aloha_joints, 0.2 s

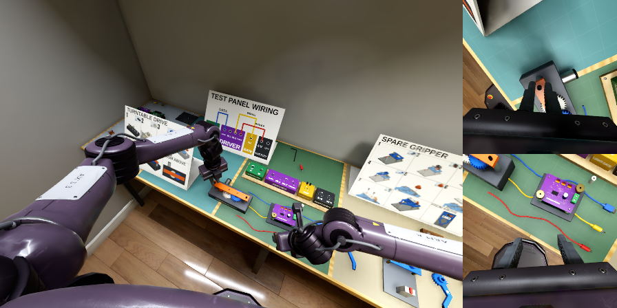R joints 62 51 -101 122 -48 -47 -56, 372 -119 123, 35 12 -93, 32 -95 -1, 60. L joints 68 24 -90 55 -70 -11 -18, 565 182 84, 0 0 -100, 67 -74 0, 15. Torso joints 871. Base. Camera 134 16 780, 65 14 -75, 20 -98 0
[1.188, 0.412, -1.579, 0.964, -1.229, -0.196, -0.315, 0.14, 1.075, 0.890, -1.766, 2.134, -0.842, -0.820, -0.971, 0.54, 0.871, 0.000, 0.000, 0.000]

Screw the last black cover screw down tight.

[1.140, 0.410, -1.471, 0.946, -1.266, -0.274, 0.094, 0.14, 1.075, 0.890, -1.766, 2.134, -0.842, -0.820, -0.971, 0.54, 0.871, 0.000, 0.000, 0.000]
